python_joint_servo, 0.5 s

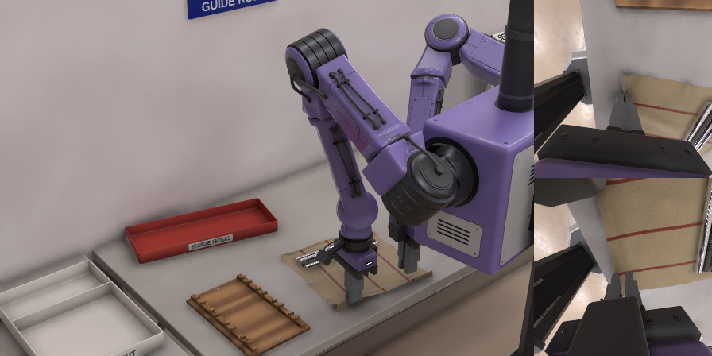R joints 108 3 52 127 -82 -57 62, 251 -3 843, 0 1 -100, 96 -28 0, 12. L joints 128 -2 22 137 -110 -20 29, 283 140 822, 1 -1 -100, 96 -28 1, 2. Torso joints 782. Base. Camera -582 1209 1815, 64 -61 -46, -70 -72 -2
right.servo_j([1.893, 0.049, 0.902, 2.211, -1.429, -1.003, 1.079])
right.gripper.move(0.012)
left.servo_j([2.234, -0.027, 0.375, 2.384, -1.913, -0.348, 0.508])
left.gripper.move(0.002)
torso.move(0.782)
base.move(0.000, 0.000, 0.000)

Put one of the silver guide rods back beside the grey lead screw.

right.servo_j([1.893, 0.165, 0.960, 2.054, -1.179, -1.069, 0.742])
left.servo_j([2.231, -0.025, 0.375, 2.383, -1.916, -0.349, 0.509])
left.gripper.move(0.003)
